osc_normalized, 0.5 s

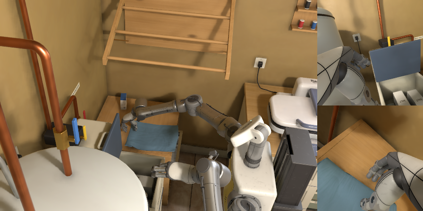R 720 -582 44, -18 -7 -98, 98 -1 -18, 50, tips 13 18 134, 25 83 135, 7 84 135, -11 85 131. L 388 166 555, 34 -40 -85, -94 -12 -32, 104, tips 9 10 133, 25 -112 135, 6 -113 135, -11 -113 131. Camera 329 1039 1595, 10 -77 -63, -99 -16 4

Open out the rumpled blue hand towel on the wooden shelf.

[-0.019, 0.003, -0.082, 0.000, 0.000, 0.000, 0.01, -0.005, -0.058, 0.006, 0.000, 0.032, -0.001, 0.000, 0.023, 0.000, 0.000, 0.000, 0.000, 0.000, 0.000, 0.000, 0.000, 0.000, 0.000, -1.00, 0.000, 0.000, 0.000, 0.000, 0.000, 0.000, 0.000, 0.000, 0.000, 0.000, 0.000, 0.000]
